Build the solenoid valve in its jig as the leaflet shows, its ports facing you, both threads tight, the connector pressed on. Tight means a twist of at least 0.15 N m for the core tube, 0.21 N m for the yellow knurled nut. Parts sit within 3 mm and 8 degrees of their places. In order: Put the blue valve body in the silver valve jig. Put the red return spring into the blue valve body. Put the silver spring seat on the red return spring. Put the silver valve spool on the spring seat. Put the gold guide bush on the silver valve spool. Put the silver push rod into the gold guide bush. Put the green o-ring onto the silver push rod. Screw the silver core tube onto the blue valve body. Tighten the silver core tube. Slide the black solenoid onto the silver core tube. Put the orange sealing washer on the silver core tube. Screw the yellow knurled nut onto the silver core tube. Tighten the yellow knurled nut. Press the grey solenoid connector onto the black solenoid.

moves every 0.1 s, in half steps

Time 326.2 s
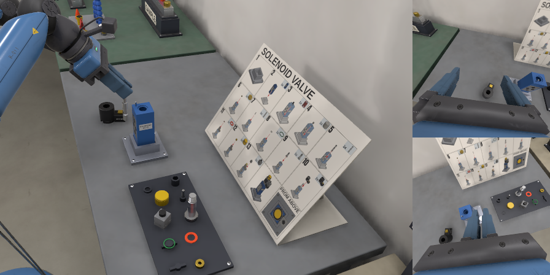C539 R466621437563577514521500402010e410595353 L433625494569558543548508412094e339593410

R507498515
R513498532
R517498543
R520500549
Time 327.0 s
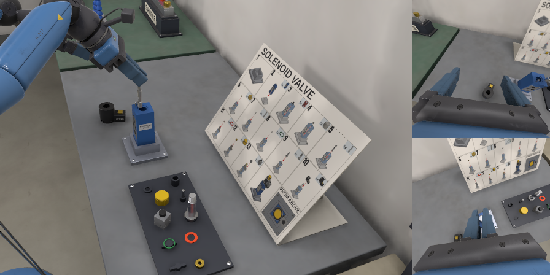C539 R473623453563577513521500402010e415589369 L433625494569558543548508412094e339593410

R505520515
R501518504500500500500
R500518500
R500520500
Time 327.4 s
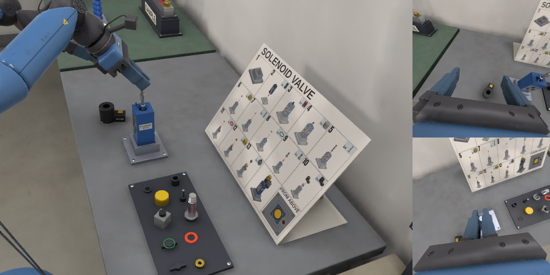C539 R474627455563577513521500402010e415588371 L433625494569558543548508412094e339593410

R500520498
R500518498
R500520500
R500520500
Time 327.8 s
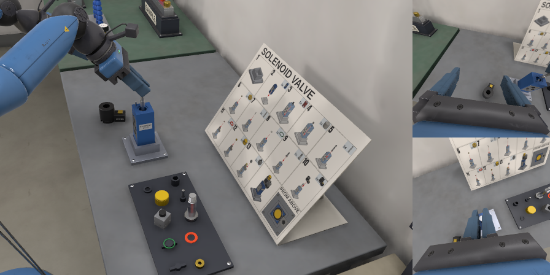C539 R473632455563577513521500402010e415588370 L433625494569558543548508412094e339593410

R500518500
R500518498
R500518498
R500520500
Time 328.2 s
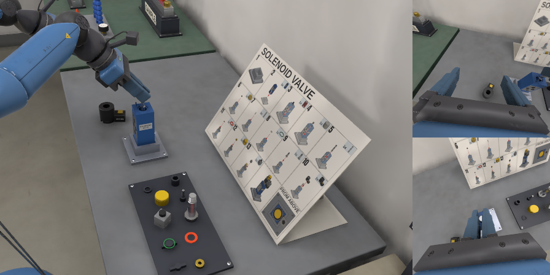C539 R473636455563577514521500402010e415588370 L433625494569558543548508412094e339593410

R500518500
R500518500
R500516500
R500514500
